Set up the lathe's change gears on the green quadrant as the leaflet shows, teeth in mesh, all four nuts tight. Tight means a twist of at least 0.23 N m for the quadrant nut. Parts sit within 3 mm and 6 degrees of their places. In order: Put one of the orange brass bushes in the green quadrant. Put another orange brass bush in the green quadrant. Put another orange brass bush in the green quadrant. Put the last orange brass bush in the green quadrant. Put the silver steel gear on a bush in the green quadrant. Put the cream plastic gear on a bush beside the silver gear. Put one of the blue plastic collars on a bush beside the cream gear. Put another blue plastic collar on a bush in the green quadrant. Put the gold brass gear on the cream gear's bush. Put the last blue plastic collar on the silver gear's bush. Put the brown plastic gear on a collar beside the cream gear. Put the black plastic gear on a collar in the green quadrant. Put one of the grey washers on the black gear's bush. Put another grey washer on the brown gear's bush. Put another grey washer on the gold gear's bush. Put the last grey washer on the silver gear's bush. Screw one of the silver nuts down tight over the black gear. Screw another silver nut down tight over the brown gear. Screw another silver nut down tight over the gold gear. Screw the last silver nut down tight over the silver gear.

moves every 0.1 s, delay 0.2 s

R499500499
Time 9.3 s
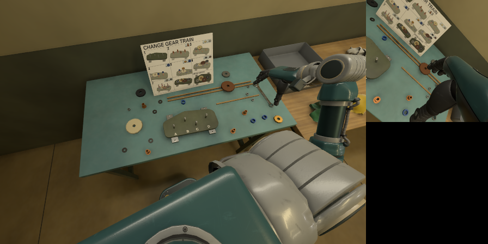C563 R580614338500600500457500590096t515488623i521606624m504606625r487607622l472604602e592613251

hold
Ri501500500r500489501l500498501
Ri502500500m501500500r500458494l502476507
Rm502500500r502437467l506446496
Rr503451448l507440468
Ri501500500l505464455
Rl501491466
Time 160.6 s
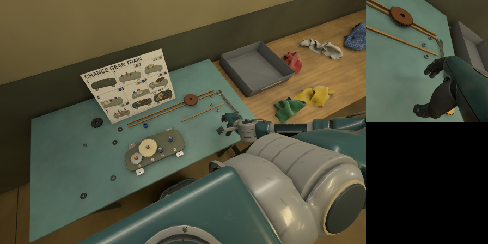C563 R558675328500600500495500600067t515506624i524587626m506587625r490540566l479539559e612571276

R552507509500507499500e509509458
R553509507500506499500e505516461
R543514506500504500500e501515476
R528519505500503500500
R513517503
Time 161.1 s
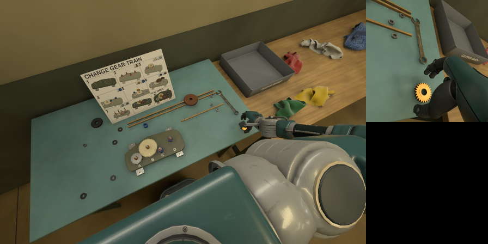C563 R585679333500600500507500600067t515506624i524587626m506587625r490540566l479539559e615568266

R504508501
hold
hold
hold
hold
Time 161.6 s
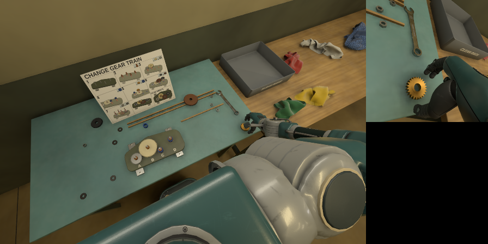C563 R591685334500600499509501600067t515506624i524587626m506587625r490540566l479539559e614573263

R497503500
R493508501501500499500
R492511502
R494511501
R497509501
hold
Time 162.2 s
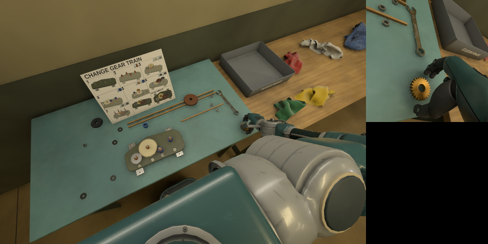C563 R589688334501600500509500600067t515506624i524587626m506587625r490540566l479539559e613577262

R499502499t500501500
Rt501501500
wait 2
R501502498499500501500t501506500i500496500m500495500
R501501497
R501501497t500506500i500495500
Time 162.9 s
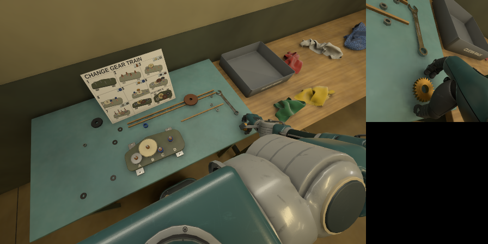C563 R588690335501600501509499600066t514506624i523587625m506587625r490540566l479539559e612579263

Rt500505500i500495500m500495500
R500501498t500505500m500495500
Rt500505500i500495500m500495500
Ri500495500m500496500
Rt500504500i500495500m500496500
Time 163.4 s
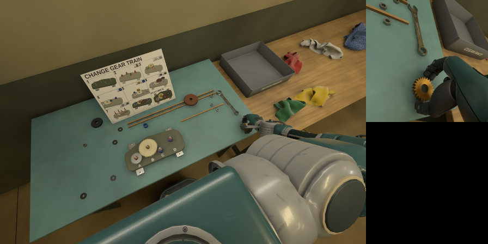C563 R589689335500600500509500600054t515513624i524583625m506581625r490540566l479539559e613579262

Rt500504500i500495500m500496500
Rt500499500i500495500m500501500
Ri500495500m500501500
Ri500495500
Ri500495500
Ri500494500
hold
Ri499493499
Rt500505500i499496499m500498500
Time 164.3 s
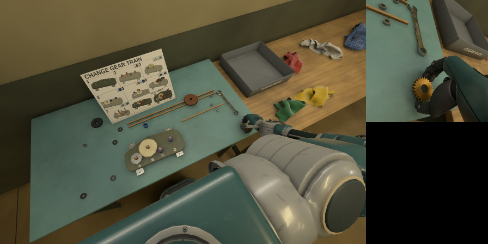C563 R589689335499600500509500600049t515513624i524577626m506578625r490540566l479539559e613579262

Rt501513499i499493499m500495499r500500498l500500498
Rt501521497i499490498m500491498r500500497
Rt502522496i499488498m500491498r500500497l501500497
Rt501522496i499486498m500490498r500500497
Rr500500497l501501498
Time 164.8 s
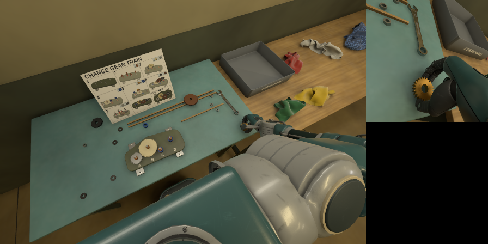C563 R589689335499600500509500600044t515516624i524575625m506576625r490540564l479539557e613579262

Rr500500497l500500498
R500500498r500500497l500500498
R499496498
R498489498r500501497l500501498
R491479498500499500500
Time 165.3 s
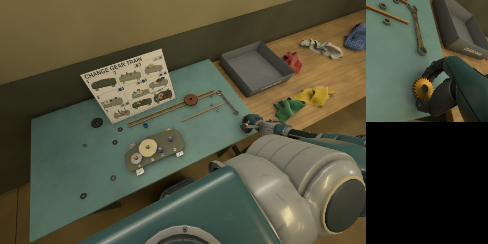C563 R589689335499600500509500600044t515516624i524575626m507575625r490540560l479540554e613579262

R482473495500498500500
R467474491500497500500t503522495i498488497r500501499l500501499
R453479489501496500500e501494504
R445484487501495500500e498504506
R443487486501495500500t503522496r499501499e497509507
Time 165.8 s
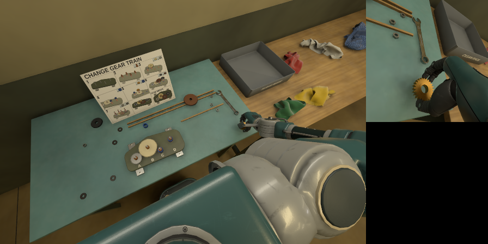C563 R579679332499600500506500600044t514516624i524574626m507575625r490542557l478541552e615571262

R443490487501494501500e495516506
R443492487501493501500e492523505
R444493486501493501500e490528501
R444492485502493501500e488532498
R444492484502493501500e484536496
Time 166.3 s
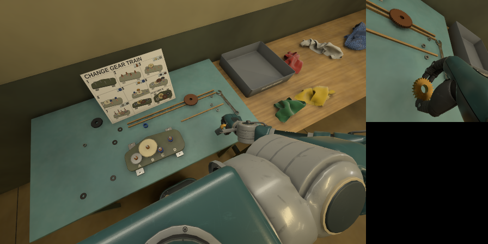C563 R550673325499600502495498600044t515516624i524574625m507575625r490542556l478542551e613578265

R443493484502492501500e481539495
R443493485501492501500e477540496
R444493485501492501500e474539497
R444493486502492501500e470539498
R443494486502493501500e466539498
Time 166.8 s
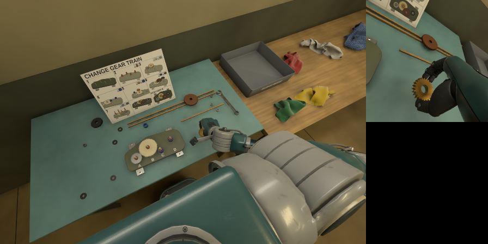C563 R521669317498600505482495598044t515516624i524574625m507575625r490542556l478542551e603598262

R443495486501493501500
R444497485501493501500
R445498486502493500500
R445498486502493500500
R444498486501494501500e454525502
